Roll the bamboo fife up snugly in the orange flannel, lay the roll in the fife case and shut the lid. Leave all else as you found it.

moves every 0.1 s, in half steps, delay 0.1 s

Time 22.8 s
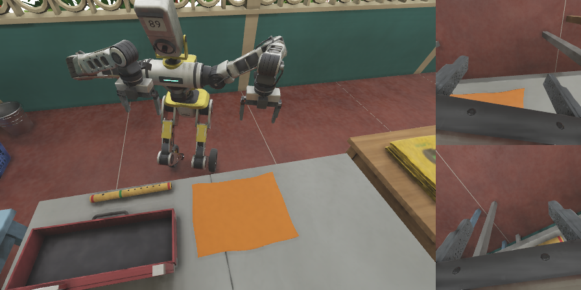C549 R433620396500600500599500488110e374593427 L540625392500600500599500488110e561586459

hold
R500496500 L500496500
R500488500e500488500 L500488500e500488500
R500476500e500476500 L500476500e500476500
R500466500e500466500 L500466500e500466500
R500458500e502460501 L500458500e498460499
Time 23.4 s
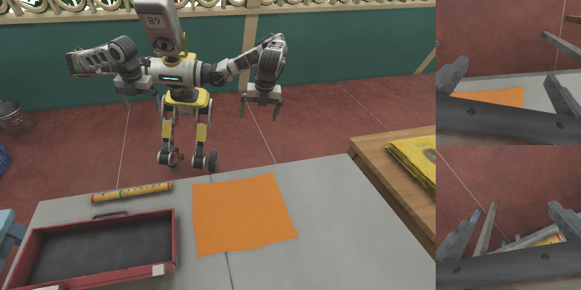C549 R433615396500600500599500488110e374588427 L540619392500600500599500488110e561581459

R500450500e503456503 L500452500e497456500
R500456500e502458501 L500456500e498458499
R500462500e500462500 L500460500e500460500
R500462500e498462499 L500462500e500462500
R500460500e500460500 L500460500e500460500
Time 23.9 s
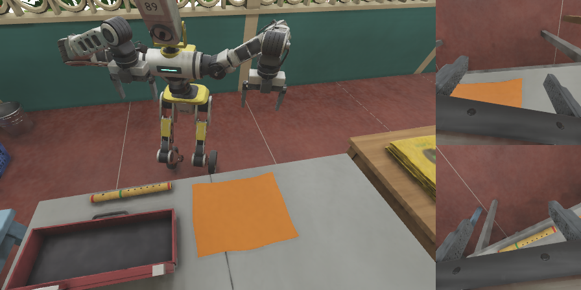C549 R433603396500600500599500488110e374576427 L540607392500600500599500488110e561569459

R500458500e500460500 L500460500e500460500
R500462500e500462500 L500462500e500460500
R500462500e500462500 L500462500e500462500
R500464500e500462500 L500462500e500462500
R500462500e500462500 L500462500e500462500
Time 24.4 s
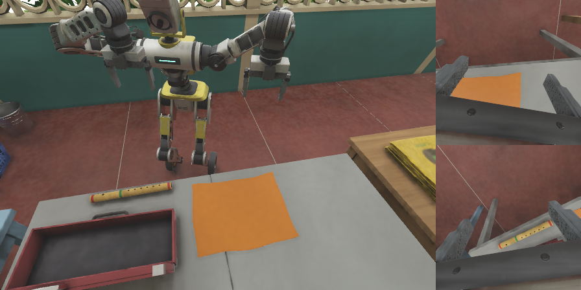C549 R433592396500600500599500488110e374565427 L540596392500600500599500488110e561558459

R500462500e500462500 L500462500e500462500
R500462500e500462500 L500464500e500462500
R500462500e500462500 L500462500e500462500
R500464500e498462499 L500462500e500462500
R500462500e500460500 L500462500e500462500
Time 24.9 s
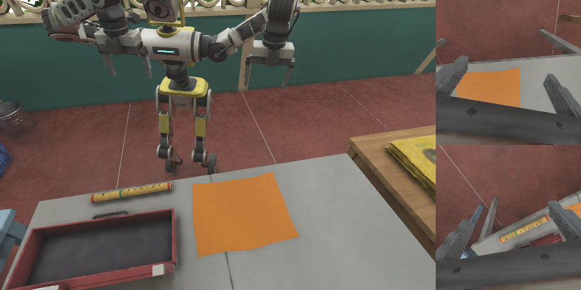C549 R433581396500600500599500488110e374555427 L540585392500600500599500488110e561548459

R500464500e500462500 L500464500e503464500
R500470500e497466497 L500472500e504466501
R500484500e494476498 L500484500e504476501
R500494500
hold
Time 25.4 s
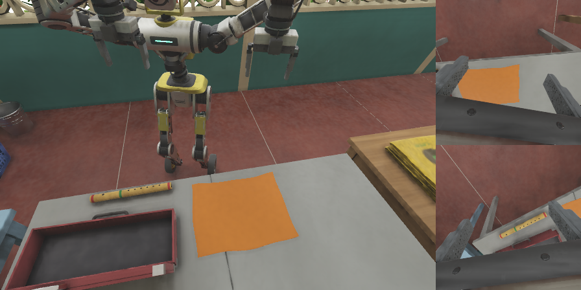C549 R433575396500600500599500488110e373547427 L540579392500600500599500488110e562540459

hold
hold
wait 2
L506502502500502500500
L516512506499504502500
L528524511499508502500e520522517
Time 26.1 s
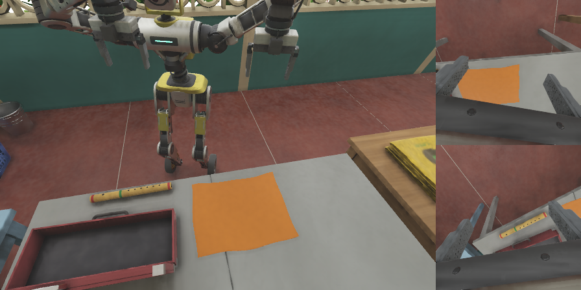C549 R433575396500600500599500488110e374547427 L541580392500600500599500487110e563542460

L535538514499514502500e524530524
L538550517497522503500e532546525
L535564517497528503500e536560526
L524576515495534503500e536572523
L505584510493542505500e532582515
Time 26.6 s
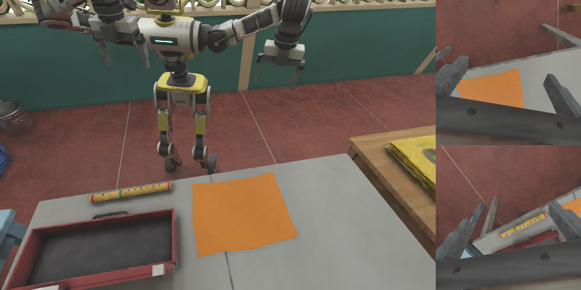C549 R433574396500600500599500488110e374547427 L551594396497600497595502468110e572557466

L485590503493552505500
L464590493490558505500e518592489
L441582486488564505500e511590478
L419570480485568503500e500586463
L405556476482570500500e494578452
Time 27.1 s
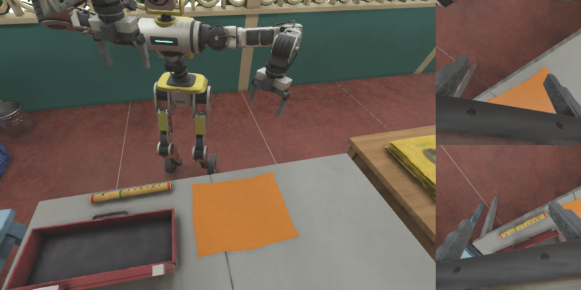C549 R433575396500600500599500488110e374547427 L541618395489599491563500423110e576582462

L399542476480570499500e485568447
L398524478477566499500e482554450
L405514484479558497500e480542453
L417506489481550497500e480528456
L433502492483540498500e483518467
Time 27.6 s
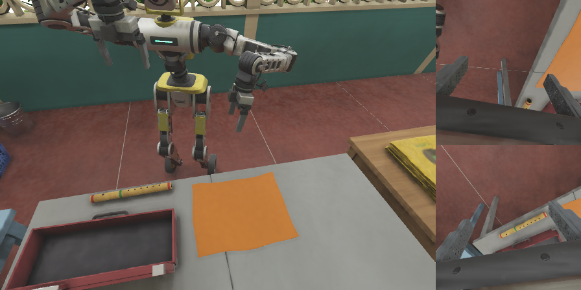C549 R433574396500600500599500488110e374547427 L514626389482597481506482402110e570596448

L454500495487528500500e486514477
L476498498493514499500e492508488
Le497500495
L497500500
L500500500
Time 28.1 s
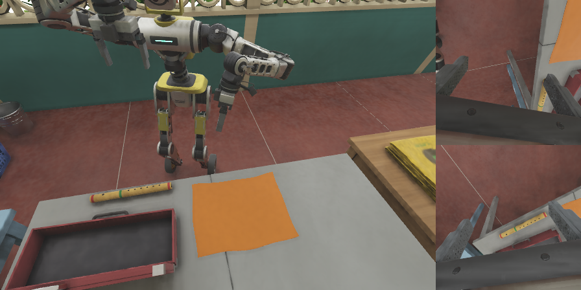C549 R433575396500600500599500488110e374547427 L505626388480595477489474404110e568598445

hold
R500500500 B500500501
B500500507
B500500518
B500500530
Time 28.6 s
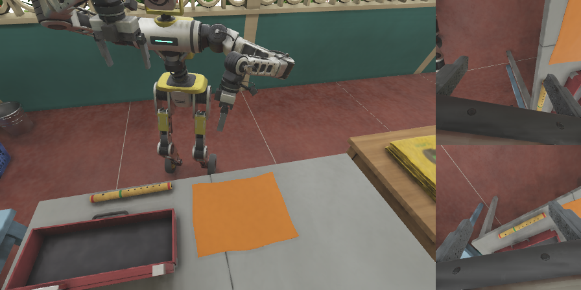C549 R435575396500600500600500490110e375547425 L508626390480595476491474404110e570598448

R503500500 L502500501 B500500541
L502500501 B500500551
B500500559
L502500501 B500500566
B500500571
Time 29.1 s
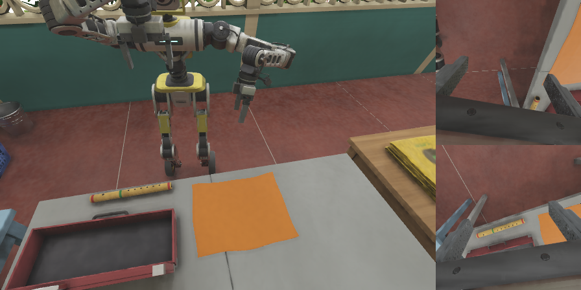C549 R456575395500600500599500511110e391547412 L528626404486595473511474404110e577597474

R502500501 B500500575
B500500576
B500500575
B500500572
B500500567
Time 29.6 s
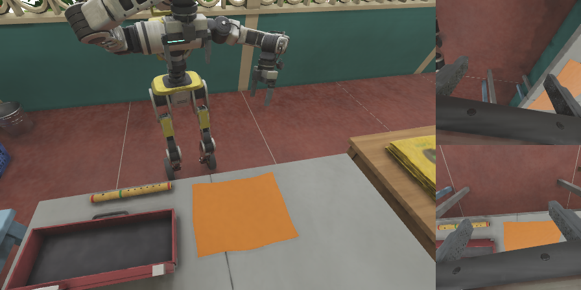C549 R485575401500600500592500539110e418547399 L551626431494595469538474411110e578597512

B500500560
B500500553
R498500499 B500500544
B500500533
L500500497 B500500521
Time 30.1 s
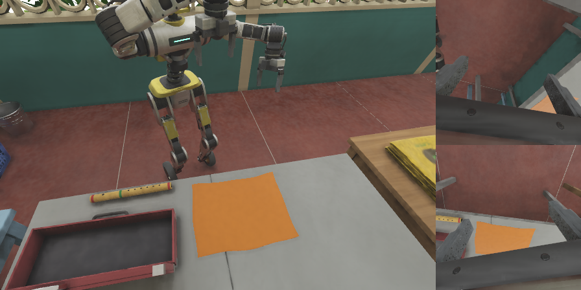C549 R502575410500600500583500555110e437547395 L562626451500595469554474420110e573597536

R498500499 B500500509
R497500497 B505500502
L498500499 B514500499
B526500500
B538500500
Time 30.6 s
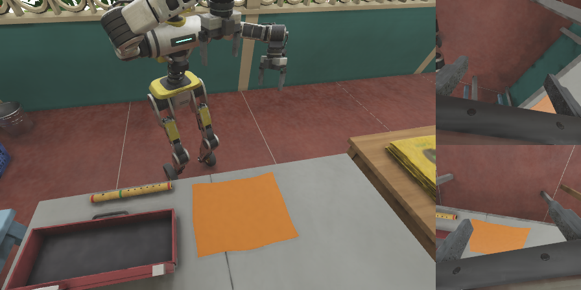C549 R506574406500600500582500557110e441547389 L565626448501595469555474421110e575598532

B547500500
B554500500
B559500500
B563500500
B564500500
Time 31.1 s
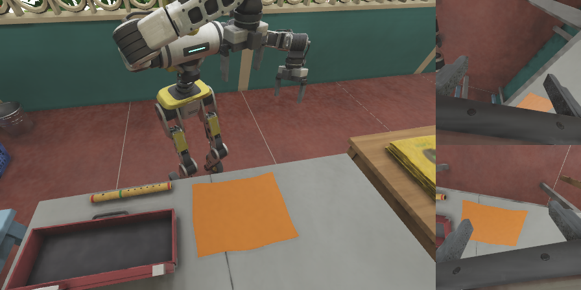C549 R523575380500600500582500557110e459547364 L583626423501595469555474421110e593598507

B562500500
B558500499
B552500499
B544500500
B535500500
